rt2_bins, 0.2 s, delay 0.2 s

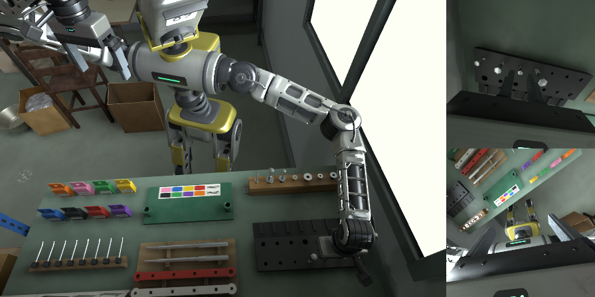R 274 -51 544, 0 0 -100, 0 -100 0, 110. L 381 581 88, 0 0 -100, 37 -93 0, 26. Base. Camera 634 390 881, -54 -24 -81, -33 94 -6

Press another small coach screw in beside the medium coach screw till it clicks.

0 128 128 128 128 128 128 0 127 129 122 128 128 128 195 128 128 128
